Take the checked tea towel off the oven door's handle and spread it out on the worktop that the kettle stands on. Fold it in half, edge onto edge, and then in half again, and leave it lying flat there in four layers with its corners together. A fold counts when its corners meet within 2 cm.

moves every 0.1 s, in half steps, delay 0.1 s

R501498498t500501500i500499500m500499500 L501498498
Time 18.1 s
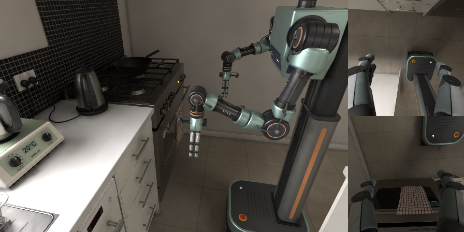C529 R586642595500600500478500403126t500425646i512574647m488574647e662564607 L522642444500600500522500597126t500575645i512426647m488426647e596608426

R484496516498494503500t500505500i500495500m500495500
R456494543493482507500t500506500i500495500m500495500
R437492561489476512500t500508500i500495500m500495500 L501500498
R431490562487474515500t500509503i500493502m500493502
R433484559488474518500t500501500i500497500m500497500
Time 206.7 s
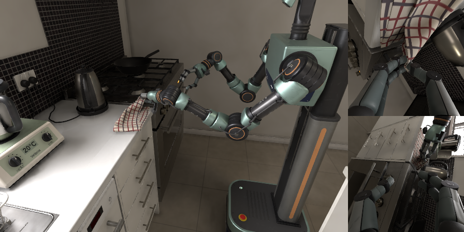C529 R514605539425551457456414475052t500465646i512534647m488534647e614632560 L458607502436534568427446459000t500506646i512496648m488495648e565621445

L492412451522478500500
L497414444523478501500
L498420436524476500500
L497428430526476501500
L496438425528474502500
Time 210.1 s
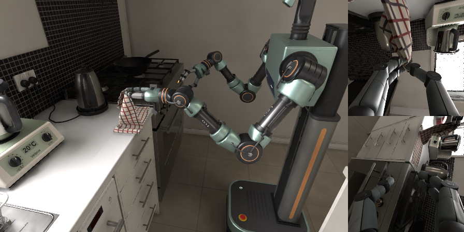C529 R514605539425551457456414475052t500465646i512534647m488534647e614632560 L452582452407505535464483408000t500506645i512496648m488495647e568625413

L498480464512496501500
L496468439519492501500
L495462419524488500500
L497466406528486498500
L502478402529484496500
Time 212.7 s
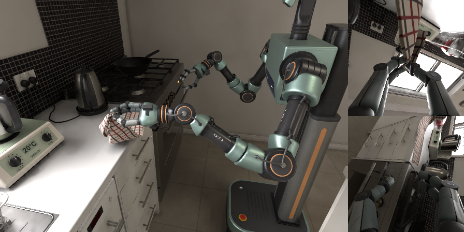C529 R514605539425551457456414475052t500465646i512534647m488534647e614632560 L449582407401503510492537408000t500506645i512496648m488495647e576612375

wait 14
L505494513496502502500
L507494532488506504500
L512492554478510507500
L515490571473512508500
L514490579467514509500
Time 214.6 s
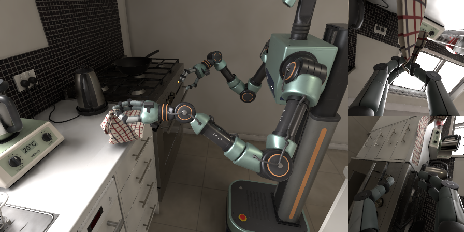C529 R514605539425551457456414475052t500465646i512534647m488534647e614632560 L451582416401501515486526405000t500506645i512496648m488495647e575617382

L512492581467516509500
L511494583467516509500
L510496582467516509500
L505500581467518506500
L502502582466520504500
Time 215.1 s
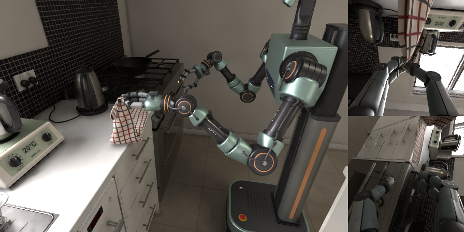C529 R514605539425551457456414475052t500465646i512534647m488534647e614632560 L453581437404500528472496404000t500506645i512496648m488495647e571624400

L500504582467520502500
L497508583468520500500
L497514583468520500500
L495518581467520502500
L492522582469522503500
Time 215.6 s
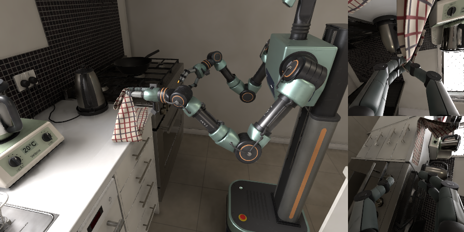C529 R514605539425551457456414475052t500465646i512534647m488534647e614632560 L452584459410510543456469416000t500506645i512496648m488495648e566625419

L489528580470524501500
L488534574472524502500
L488536571472524502500
L486540570472526502500
L487542566474526502500
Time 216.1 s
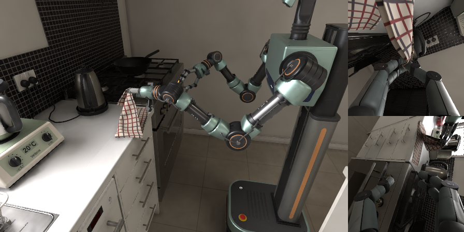C529 R514605539425551457456414475052t500465646i512534647m488534647e614632560 L448593481421521557441448438000t500506645i512497648m488495648e561620433

L490534554480520501500
L494522537484514501500
L499510516
L502502504
hold
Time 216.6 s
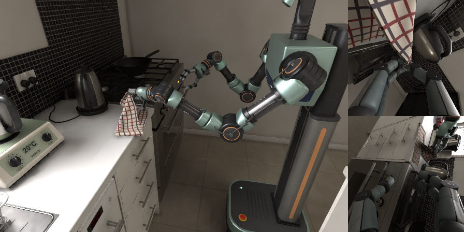C529 R514605539425551457456414475052t500465646i512534647m488534647e615632560 L446600491429529564435440454000t500506645i512497648m488495648e558617437

hold
L501498498
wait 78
L501506506
L501514513500502500500
L504528522498504499500
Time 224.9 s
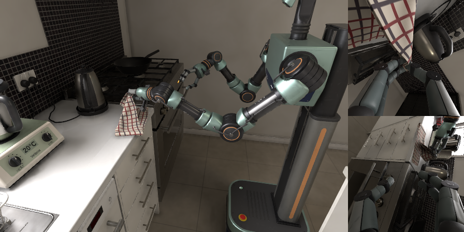C529 R514605539425551457456414475052t500465646i512534647m488534647e614632560 L446602493429529565434440455000t500506645i512497648m488495648e558617438

L510536528498506499500
L519542530497506498500
L527540528495508497500
L534540525495510497500
L536540522496508495500
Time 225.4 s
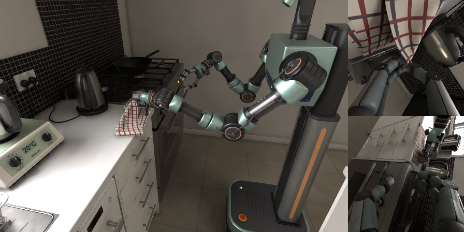C529 R514605539425551457456414475052t500465646i512534647m488534647e614632560 L451613500434532568430440461000t500506645i512497648m488495648e563620442

L539538522495508494500
L537532520495506494500
L530522516493504495500
L522516510495504497500
L512506503
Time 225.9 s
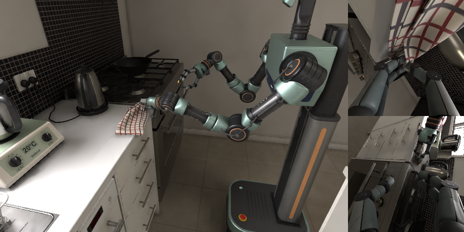C529 R515605539425551457456414475052t500465646i512534647m488534647e614632560 L459621505439539569426442467000t500506645i512497648m488495648e568622445

hold
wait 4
L499498497
hold
hold
hold
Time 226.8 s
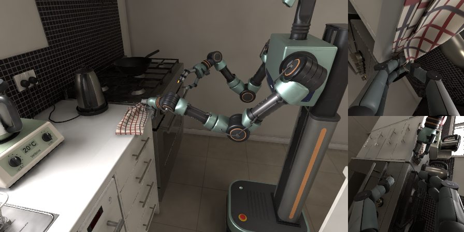C529 R514605539425551457456414475052t500465646i512534647m488534647e614632560 L459621505440539570425442468000t500506645i512497648m488495648e568622445

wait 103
R507500500498500503500 Lt500471481i500525485m500524486
R513504499495500507500 Lt500481489i500515491m500516491
R522508500495500511500 L501496498t500503498i500495498m500496498
R529510500493500514500 L499494497t500503500i500496499m500498499
R534514499492500516500 L498494496t500513501i500488499m500490499
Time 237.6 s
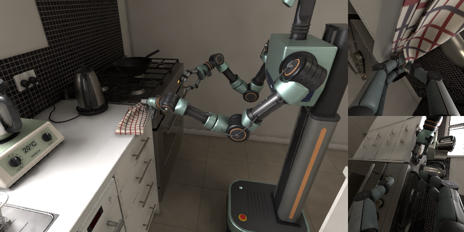C529 R518607540422544455462410478052t500465646i512534647m488534647e625633565 L459621505440539570425442468000t500507644i512493646m488492646e568622445

R537514499489500519500 L498494496t500509501i500492500m500493500
R534512499490500518500 L496494495t500512500i500488500m500488500
R532512500490500515500 L495492497t500503500i500496500m500496500
R524508500492500512500 L495492497t500508500i500492500m500491500
R517506500496500509500 L496494495m500494500
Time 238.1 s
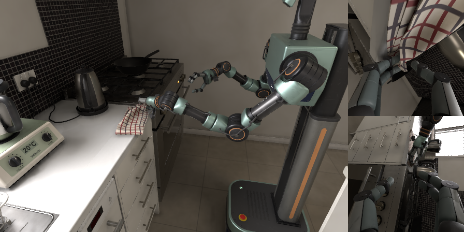C529 R526610540417529452475404486052t500465646i512534647m488534647e645629574 L458620504440539570425442468022t500520645i512481646m488481646e566621444

hold
R504500498499500502500 L499498497
R501498498
hold
hold
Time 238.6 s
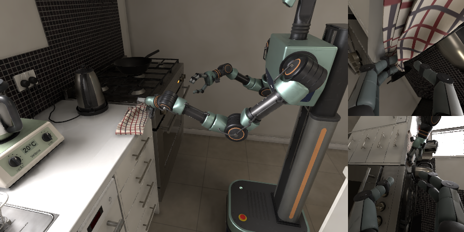C529 R527611540416526452477403487052t500465646i512534647m488534647e648629575 L457620504440539570425442468032t500525645i512477646m488476646e566621444

L514496497
L527494496501500498500
L543492493499500497500
L553484486499502494500
L555474477502498487500
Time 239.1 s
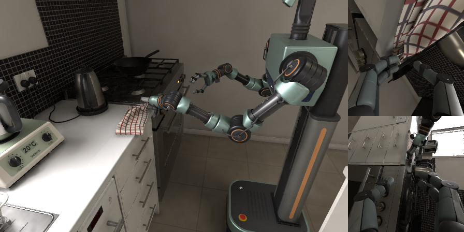C529 R527611540416526452477403487052t500465646i512534647m488534647e648629575 L466617502441541570423444468032t500525645i512477646m488476646e571625444

L547464467502494479500
L538454458501492474500
L530450453501492474500
L519456457502494479500
L513468470500496486500
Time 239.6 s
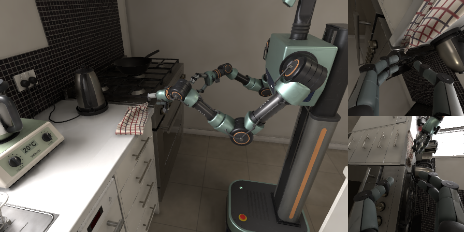C529 R527611540416526452477403487052t500465646i512534647m488534647e648629574 L474608492445551567417460462032t500525645i512477646m488476646e569625440

L507484486500498493500
hold
hold
L501498498
L501498498503496495500t500496500i500504500m500504500
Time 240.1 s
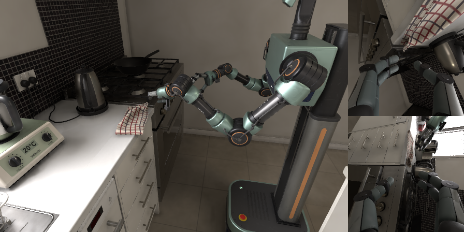C529 R527611540416526452477403487052t500465646i512534647m488534647e648629574 L475606491446552566416463461032t500525645i512477646m488476646e568624439

L501498498523476470500t500496499i500503499m500503499
L501498498547454442500t500488497i500509498m500509498
L501498498558444429500t500496500i500504500m500504500
L501498498560442427500t500498501m500506501
L501498498560440427500t500499501i500502501m500502501
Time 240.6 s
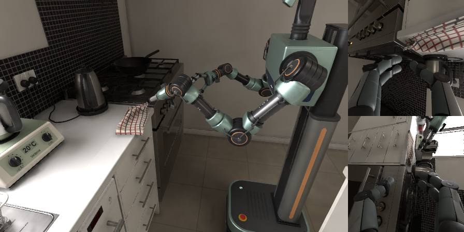C529 R527611540416526452477403487052t500465646i512534647m488534647e648629574 L475606490447553566434522429017t500518645i512483646m488483646e567624439

L503498499561440425500t500497501i500503501m500504501
L504498498561440425500t500496500i500504500m500504500
L498498499558442429500t500496500i500505500m500505500
L474500506539452449500t500495500i500505500m500505500
L448502516520464470500i500505500m500505500
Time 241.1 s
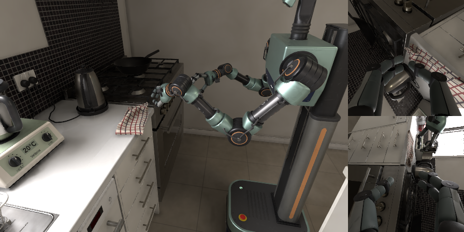C529 R527611540416526452477403487052t500465646i512534647m488534647e648629574 L472606491445553564504579438006t500512645i512488647m488489647e566623440

L436504519511472481500t500496500i500505500m500505500
L436504519510472482500t500496500i500505500m500505500
L437502518510472482500t500496500i500505500
L436502519508472481500t500496498i500504498m500504498
L437502518507472483500t500487493i500511495m500511495
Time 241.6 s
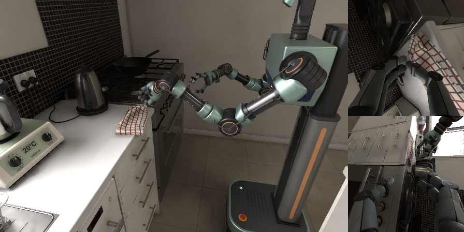C529 R527611540416526452477403487052t500465646i512534647m488534647e648629574 L455608496440559555534580451000t500506645i512495646m488495646e557613447

L438504516508472484500t500477486i500518490m500519490
L449512514506478487500t500475485i500520490m500520489
L465520512504484491500t500483490i500514493m500514492
L483530508503490495500t500490494i500508496m500509495
L495534507t500497498i500503498m500504498
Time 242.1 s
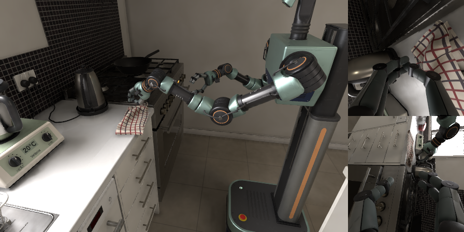C529 R527611540416526452477403487052t500465646i512534647m488534647e648629575 L443612500438563547550578462000t500502643i512498645m488499645e550604450

L505536503t500503501i500498501m500499501
L505530503t500503501i500498501m500499501
L505522503
L505516503t500496498i500503499m500504498
L506508502t500484491i500512494m500513493
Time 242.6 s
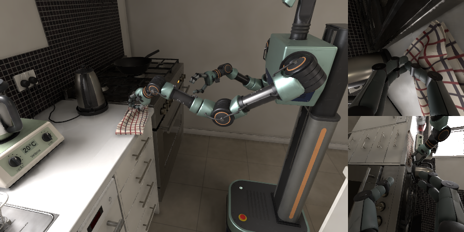C529 R527611540416526452477403487052t500465646i512534647m488534647e648629575 L443620502438563547550578463000t500505644i512497646m488497646e552606450

Lt500475483i500520488m500521487
Lt500475483i500520488
L501498498m500520488
Lt500478486
L502492497
L503466488498496496500
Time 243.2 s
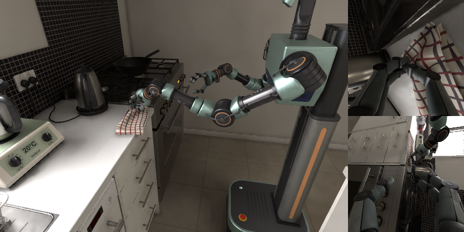C529 R527611540416526452477403487052t500465646i512534647m488534647e648629575 L444620502438563547550578463000t500499641i512500644m488500644e553607450

L507440476494490491500t500479485
L511440459492484487500i500519489
L515462442492480483500
L515482428492476480500
L515494421490474479500t500481487i500517490m500517490
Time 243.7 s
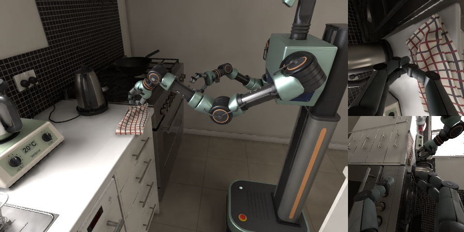C529 R527611540416526452477403487052t500465646i512534647m488534647e648629575 L446610490440573534565568467000t500499641i512500644m488501644e549603449

L516498416490474479500t500487491i500512494m500512494
L517498415491474477500t500493495i500507497m500507497
L519498416491474477500t500498498i500502499m500503499
L518498418491472477500t500504501i500497501m500498501
L515504425491474477500t500505501i500496501m500497501
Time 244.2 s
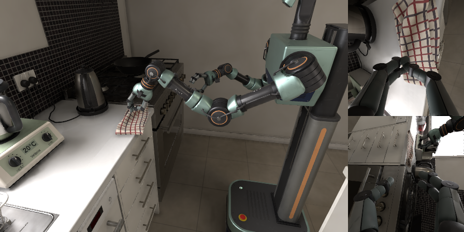C529 R527611540416526452477403487052t500465646i512534647m488534647e648629575 L451611465452587512585549482000t500502642i512498645m488499645e546601442

L511512435493478478500m500497501
L508522450495482482500t500504501i500497501
L505528465497484486500
L502520482498490492500m500497501
L502506494
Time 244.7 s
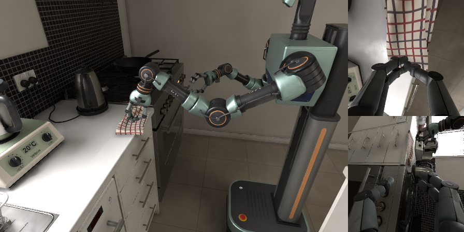C529 R527611540416526452477404487052t500465646i512534647m488534647e648629575 L452616456462593504592538492000t500504642i512496646m488498646e543599438

Lt500503501
hold
L500500500i500501500
L486512500499492497500t500490495i500509496m500509496
L471524500499486497500t500478488i500518490m500518490
L470530499499484497500t500474483i500521487m500522487
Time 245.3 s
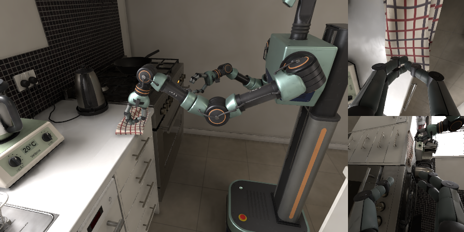C529 R527611540416526452477403487052t500465646i512534647m488534647e648629575 L449619455464593501593536497000t500503641i512498645m488498645e541596438

L478530497501486496500t500482489i500515491m500516491
L489520498501492498500t500491494i500509495m500509495
L498510496t500496498i500504498m500504498
L503504492t500502501i500500501m500499501
L503500488500500500500t500500501i500501500m500501500
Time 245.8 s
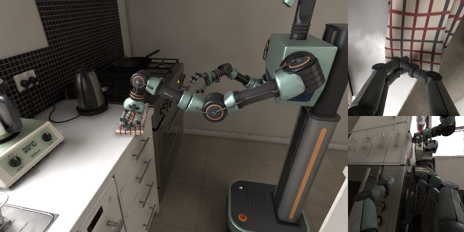C529 R527611540416526452477403487052t500465646i512534647m488534647e648629575 L446624455465594499594535503000t500501641i512498645m488498645e540594438

L504498483t500488493i500511494m500512494
L504498481t500478485i500520488m500520487
L505498479i500520488m500520487
L506498480
L504498483t500481487m500518489
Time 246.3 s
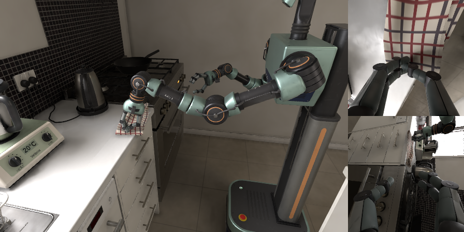C529 R527611540416526452477403487052t500465646i512534647m488534647e648629575 L446624450466594499594534503000t500499640i512500644m488501644e540595436

L503498488
L503498492t500480487
Li500518489m500519489
hold
hold
L501494513
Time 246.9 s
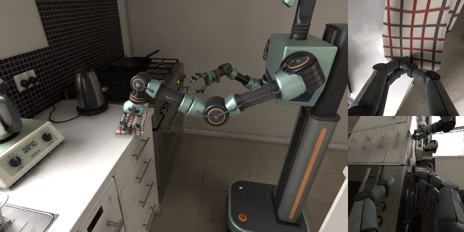C529 R527611540416526452477403487052t500465646i512534647m488534647e648629575 L446624449466594499594534503000t500498640i512500644m488501644e540596435

L498492528
L499496533
L500502532
L502508518
L501510506
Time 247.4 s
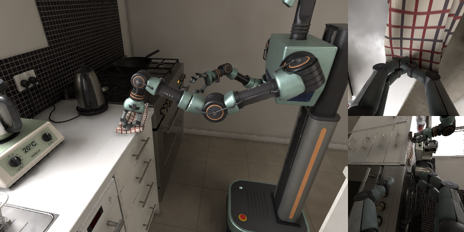C529 R527611540416526452477403487052t500465646i512534647m488534647e648629575 L446625456466594499594534503000t500498640i512500644m488501644e540593439

L502508497
L503502492
L503500488
L504500483
L505500482
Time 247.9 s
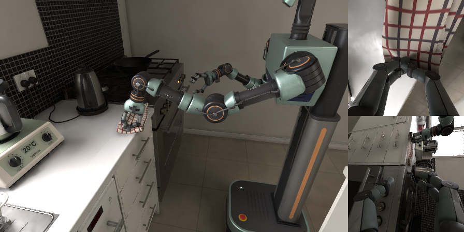C529 R527611540416526452477403487052t500465646i512534647m488534647e648629575 L446626454466594499594534503000t500498640i512500644m488502644e540595438

L504498481
L503498485
L504500491
L503500495
hold
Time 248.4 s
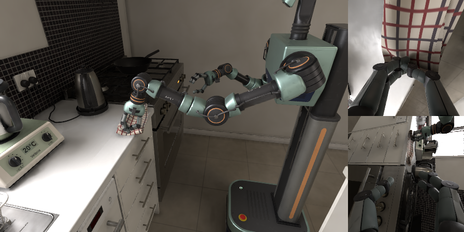C529 R527611540416526452477403487052t500465646i512534647m488534647e648629575 L446626451466594499594534503000t500498640i512500644m488502644e541596436

hold
hold
L493498495
L482498490501500503500
L470498480500500507500
L460498470500500507500
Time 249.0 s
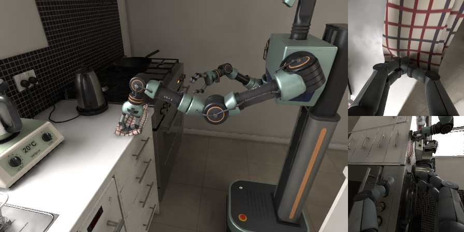C529 R527611540416526452477403487052t500465646i512534647m488534647e648629575 L443626449464593499593536503000t500498640i512500644m488502644e539593435

L454498457499500509500
L457498446499500512500
L464498432499500512500
L473498423501500513500i500517490
L479498420499500512500
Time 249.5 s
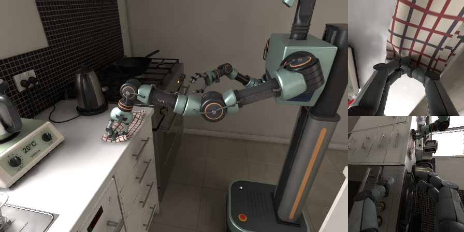C529 R527611540416526452477403487052t500465646i512534647m488534647e648629575 L432626434456590499590544503000t500498640i512501643m488502644e536588427

L483500418499500512500
L485500419500500510500
L486498421500500510500
L486498425500500510500
L488500429499500509500
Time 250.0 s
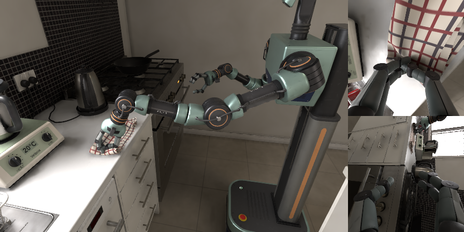C529 R527611540416526452477404487052t500465646i512534647m488534647e648629575 L427626413448585499585552503000t500498640i512501643m488502644e536588415

L490498437499500509500
L491498446500500507500
L494498459500500507500
L496496473
L501500488
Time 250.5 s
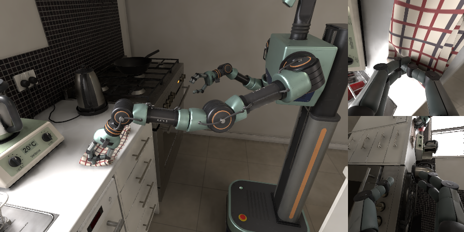C529 R527611539416526452477404487052t500465646i512534647m488534647e648629575 L424626400443582498582557503000t500498640i512501643m488502644e536587409

hold
L503498499
hold
L503496499
L504486501t500489493i500510495m500510494
L509472501t500502501i500498500m500498500
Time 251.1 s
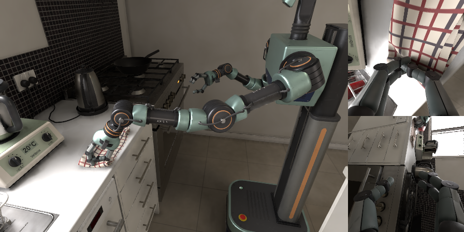C529 R527611539416526452477404487052t500465646i512534647m488534647e648629575 L424625400443582498582557503000t500498640i512501643m488502644e536586409

L517452507501498503500t500517505i500484503m500484503
L525436517501496506500t500512505i500490503m500490503
L532440531500496507500t500520505i500484502m500484502
L539454546498494506500t500509503i500494501m500494501
L547470566499492504500t500510501i500491500m500491500
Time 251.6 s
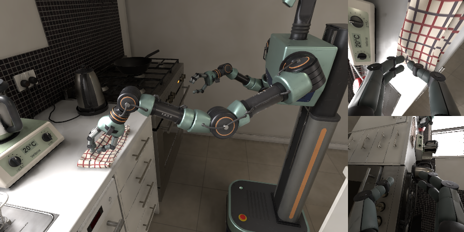C529 R527611539416526452477404487052t500465646i512534647m488534647e648629575 L430612406439579496579561505012t500515645i512486646m488486647e540594408

L556480582499492504500t500504500i500496500m500496500
L558486586499492504500t500507500i500493500m500493500
L558486588499492504500t500503500i500497500m500497500
L557486587499492504500t500505500i500495500m500494500
L557488587499492504500m500496500
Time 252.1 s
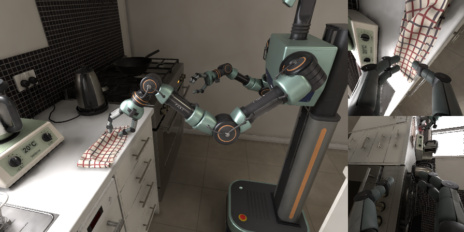C529 R527611540416526452477404487052t500465646i512534647m488534647e648629575 L445608428436576491576565511026t500522646i512479646m488479647e547608421

L555492583499490504500t500504500i500495500m500495500
L552496579498490506500t500503500m500497500
L544506566499492504500
L538518558499492504500
L531524550499490504500
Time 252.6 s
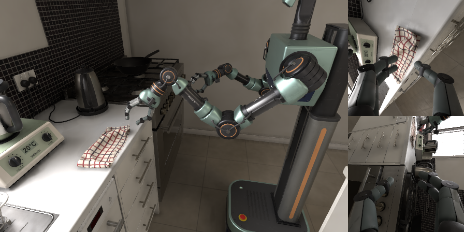C529 R527611540416526452477403487052t500465646i512534647m488534647e648629574 L457609447433573485571568516035t500527646i512474646m488474647e557615441

L527524545499490504500
L518514527
hold
hold
hold
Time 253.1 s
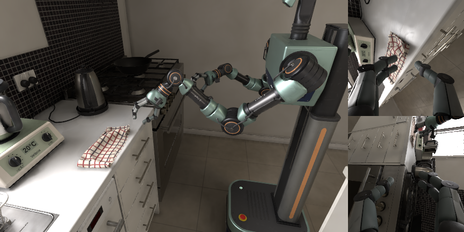C529 R527611540416526452477403487052t500465646i512534647m488534647e648629575 L460613453433572482569570519036t500527646i512474646m488474647e563617449

hold
L492504509498504506500
L480510518497506512500
L469520527496510519500
L460526533495512525500
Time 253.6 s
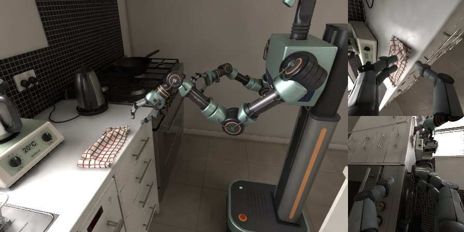C529 R527611540416526452477403487052t500465646i512534647m488534647e648629575 L455616458425564484563577514036t500527646i512474646m488474647e565618450

L464524531494512523500
L475514522496508517500
L488506511499504509500
hold
hold
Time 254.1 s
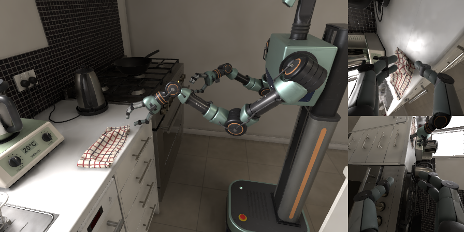C529 R527611540416526452477403487052t500465646i512534647m488534647e648629574 L450618462418556487555583509036t500527646i512474646m488474647e567619452

hold
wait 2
L496500488
L490502479502496501500
L484502474502492501500
L479502474500488500500
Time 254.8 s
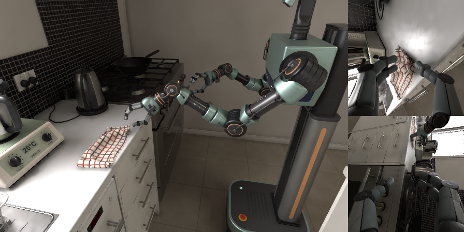C529 R527611540416526452477403487052t500465646i512534647m488534647e648629575 L448619459418556485555583511036t500527646i512474646m488474647e565619449

L475502473500486500500
L472500474500486500500
L471500475500488500500
L468500476500490500500
L467500477500494500500
